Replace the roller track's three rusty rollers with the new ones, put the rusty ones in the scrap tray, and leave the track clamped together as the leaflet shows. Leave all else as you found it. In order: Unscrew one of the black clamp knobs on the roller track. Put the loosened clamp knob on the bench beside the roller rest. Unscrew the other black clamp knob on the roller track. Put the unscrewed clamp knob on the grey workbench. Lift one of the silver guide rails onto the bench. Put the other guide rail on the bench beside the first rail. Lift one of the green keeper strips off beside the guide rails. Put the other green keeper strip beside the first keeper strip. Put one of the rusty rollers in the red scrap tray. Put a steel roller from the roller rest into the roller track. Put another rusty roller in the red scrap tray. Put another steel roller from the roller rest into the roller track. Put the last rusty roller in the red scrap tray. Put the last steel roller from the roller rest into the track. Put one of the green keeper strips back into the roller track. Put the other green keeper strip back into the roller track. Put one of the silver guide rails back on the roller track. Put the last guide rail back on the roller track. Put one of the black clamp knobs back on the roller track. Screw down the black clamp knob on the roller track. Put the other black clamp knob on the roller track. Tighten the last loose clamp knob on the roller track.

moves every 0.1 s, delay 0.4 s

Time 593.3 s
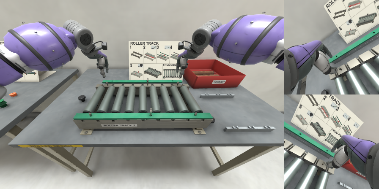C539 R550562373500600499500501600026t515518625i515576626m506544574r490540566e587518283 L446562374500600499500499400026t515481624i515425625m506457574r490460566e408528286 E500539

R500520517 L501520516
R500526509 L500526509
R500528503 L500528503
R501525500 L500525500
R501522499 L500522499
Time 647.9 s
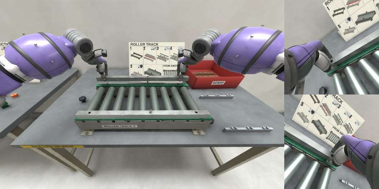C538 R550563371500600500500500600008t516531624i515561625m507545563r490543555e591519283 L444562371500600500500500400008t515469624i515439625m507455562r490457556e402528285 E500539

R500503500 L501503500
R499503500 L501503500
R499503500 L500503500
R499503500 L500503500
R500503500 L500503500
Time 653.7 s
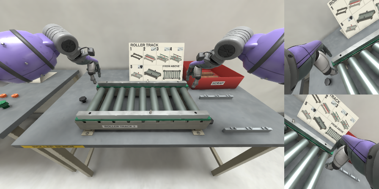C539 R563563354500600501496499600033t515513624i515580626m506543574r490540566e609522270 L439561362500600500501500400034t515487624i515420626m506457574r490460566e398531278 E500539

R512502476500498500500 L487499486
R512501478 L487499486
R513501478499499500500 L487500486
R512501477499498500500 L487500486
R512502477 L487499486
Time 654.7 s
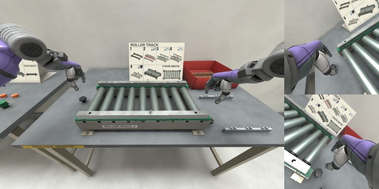C538 R572562328500600501491499600033t515513624i515580626m506543574r490540566e619524245 L421558347500600500500500400034t515487624i515420626m506457574r490460566e381529262 E500539

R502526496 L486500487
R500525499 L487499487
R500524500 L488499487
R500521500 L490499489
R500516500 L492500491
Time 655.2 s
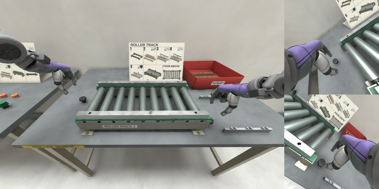C538 R577571320500600500490500599033t515513624i515580626m506543574r490540566e621527234 L414557339500600500500500400034t515487624i515420626m506457574r490460566e376529253 E500539

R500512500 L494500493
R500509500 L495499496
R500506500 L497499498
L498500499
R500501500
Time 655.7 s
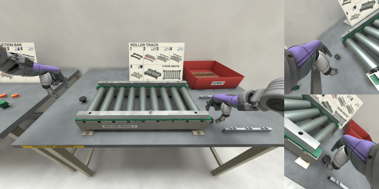C539 R581584321500600500489500599033t515513624i515580626m506543574r490540566e626531234 L412560333500600500501500400034t515487624i515420626m506457574r490460566e378531245 E500539

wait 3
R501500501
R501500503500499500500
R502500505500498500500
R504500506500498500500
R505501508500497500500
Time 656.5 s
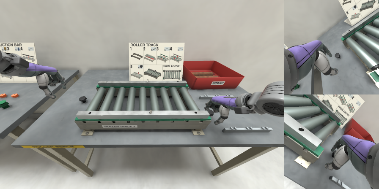C538 R577584320500600500490500599033t515513624i515580626m506543574r490540566e621529234 L407557332500600500500500400034t515487624i515420626m506457574r490460566e373528244 E500539

R506501510500496500500
R508501511500496500500
R508501512500496500500
R507500512501496500500
R507500511501496500500
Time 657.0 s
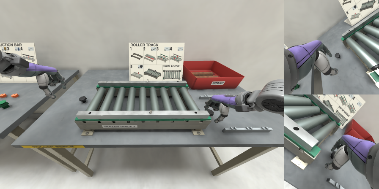C538 R578584323500600500486500599033t515513624i515580626m506543574r490540566e621529235 L407557332500600500500500400034t515487624i515420626m506457574r490460566e373528244 E500539

R505501509500497500500
R504501507500498500500
R503500505500499500500
R502500503500499500500
hold
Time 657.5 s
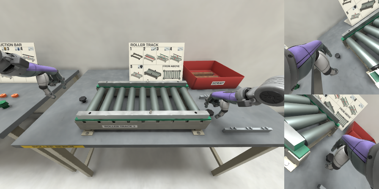C538 R582585329500600501478500598033t515513624i515580626m506543574r490540566e621530238 L407557332500600500500500400034t515487624i515420626m506457574r490460566e373528244 E500539

hold
hold
hold
hold
R501501500
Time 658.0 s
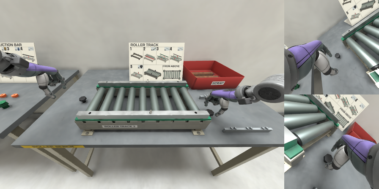C538 R583585332500600500476500597033t515513624i515580626m506543574r490540566e620530240 L407557332500600500500500400034t515487624i515420626m506457574r490460566e373528244 E500539

R501502500
R500504500
R500505500
R500505500
R500505500
R500504500
R501504500
R501504500
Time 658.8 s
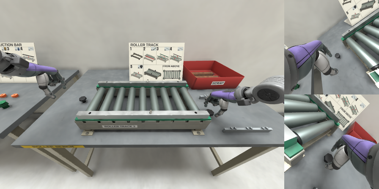C538 R584586332500600500476500597033t515513624i515580626m506543574r490540566e620530240 L407557332500600500500500400034t515487624i515420626m506457574r490460566e373528244 E500539

R500505500
R500505501
R500504500
R500503500
hold
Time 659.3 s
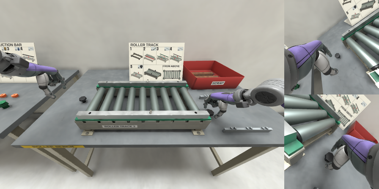C538 R584589332500600500476500597033t515513624i515580626m506543574r490540566e620531240 L407557332500600500500500400034t515487624i515420626m506457574r490460566e373528244 E500539

hold
hold
Rt500506500i500495500
hold
Ri500495500
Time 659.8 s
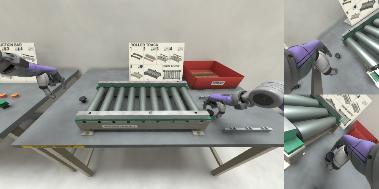C538 R584591332500600500476500597033t515513624i515580626m506543574r490540566e620531241 L407557332500600500500500400034t515487624i515420626m506457574r490460566e373528244 E500539

Rt500504500i500494500
Rt500503500i500494500
Rt500503500i500494500
Rt500499500i500498500
Rt500506499i500493498m500501499
Rt500513498i501487497m501500497r500500497
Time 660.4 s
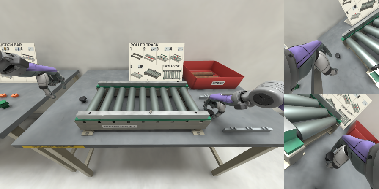C538 R584591332500600500476500597023t515520624i515573626m506543574r490540566e620531241 L407557332500600500500500400034t515487624i515420626m506457574r490460566e373528244 E500539

Rt501518496i502483495
Ri502484496m500500497r500500497
Rt501518496i502483496m500500497r500500497
Rm500500497r500500497
Rm500500497
Rm500500497r500501497
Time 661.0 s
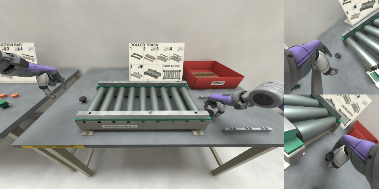C538 R584591332500600500476500597021t515521624i515570625m507543572r490540563e620531241 L407557332500600500500500400034t515487624i515420626m506457574r490460566e373528244 E500539

hold
Rm500500497r500501497
hold
hold
R500497500m500501498r500501499e501505499 Le500506502
